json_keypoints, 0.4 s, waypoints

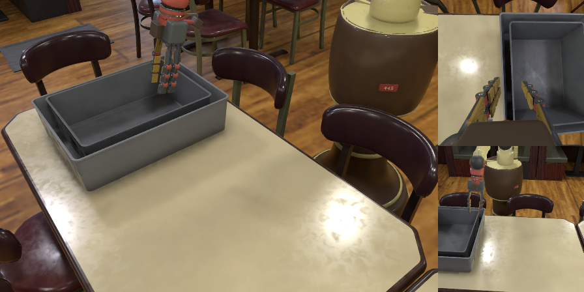R 553 -694 998, 13 -24 -96, -71 -70 8, 53. Camera 1503 -366 1550, -77 -14 -62, -15 99 -3
{"arm": {"points": [537.5, -664.5, 1113.6, 578.7, -668.1, 995.2, 527.0, -719.3, 1001.3]}}

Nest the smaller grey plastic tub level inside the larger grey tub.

{"done": true}
